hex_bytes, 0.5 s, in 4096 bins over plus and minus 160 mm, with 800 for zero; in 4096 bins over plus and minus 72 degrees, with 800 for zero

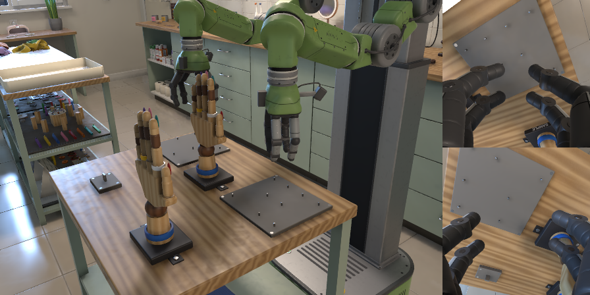R -93 332 1076, -3 100 -7, 85 -1 -52, 80, tips 19 -48 147, 18 48 147, -18 48 147, -18 -48 147. L 111 350 761, -1 100 1, 7 1 -100, 26, tips 18 21 147, 18 -21 147, -18 -20 146, -18 20 147. Base. Camera 1269, -2 40 91, 100 5 0

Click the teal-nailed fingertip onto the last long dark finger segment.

8856A18A47F785F78B5E38008008008008008008008008008008008007FC7FE800800800800CAE800800800800800800800800800800800800800800800
